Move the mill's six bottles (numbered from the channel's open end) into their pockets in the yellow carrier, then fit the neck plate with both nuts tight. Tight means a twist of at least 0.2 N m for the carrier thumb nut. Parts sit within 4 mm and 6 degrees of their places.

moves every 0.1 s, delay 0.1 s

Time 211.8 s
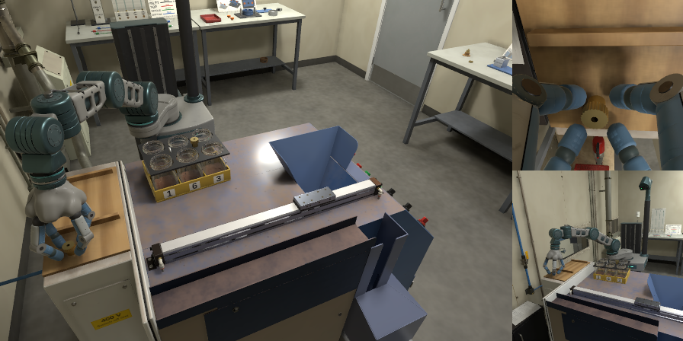C538 R397647368499598481592493462035t500472657i528500656m500526656r471500656e399593452

Rt500510501i491500501m500491501r509500501
Rt500510501i491500502m500491502r509500502
Rt500501500i496500501m500500501r506500501
Rt500503498i498500499m500497498r502500499
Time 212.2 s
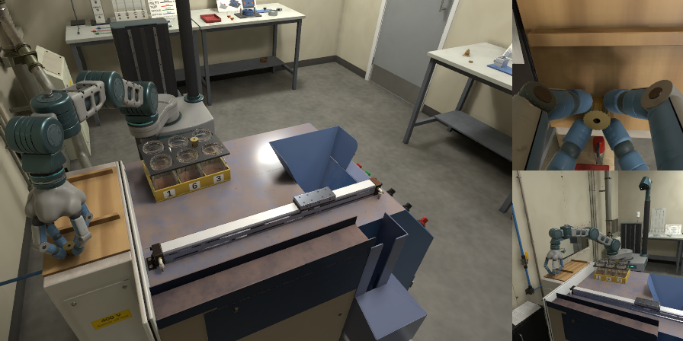C538 R397647368499598481592493462021t500480658i521500658m500520658r479500658e399593452

Rt500507496i493500495m500491495r507500495
R500501500t500510495i488500493m500486493r512500493
Rt500510495i487500493m500485493r513500493
hold
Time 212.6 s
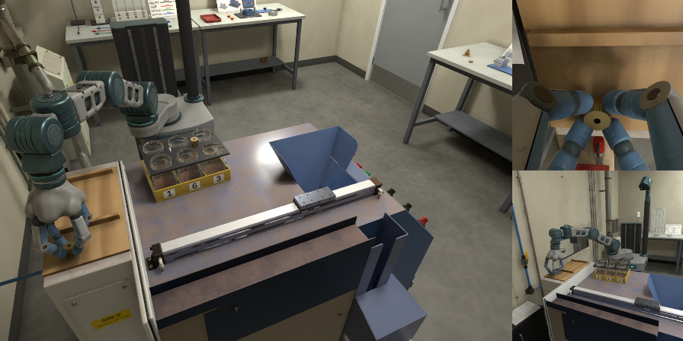C538 R397647368499598481592493462020t500481657i520500657m500519657r480500657e399593452

hold
R500494502
R501488506
R505480514500497500500
